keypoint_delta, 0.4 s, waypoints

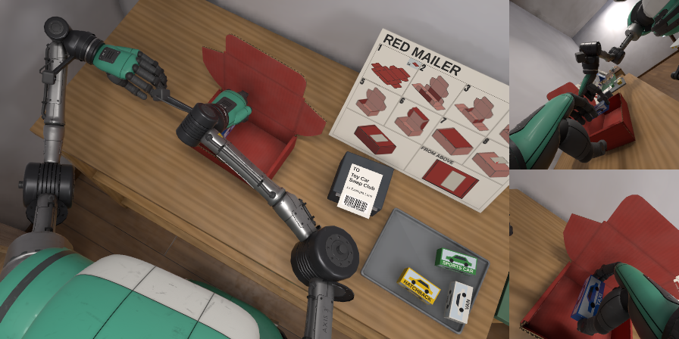R -54 838 430, -3 100 7, 55 -4 84, 76, tips 15 3 125, 24 94 125, 6 94 126, -10 43 56, -22 42 50. L -230 810 476, 54 81 -24, -74 58 32, 44, tips 15 -18 124, 21 -76 125, 4 -77 126, -13 -77 121, -27 -79 109. Base. Camera 960, 1 94 34, 100 -2 0

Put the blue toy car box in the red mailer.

R470565522505500521491498495t501518500i499488501m500493500r500500500l501500500 L500500500497502501504497498t500501500i500500500m500500500r500501500l500500500 B500500500
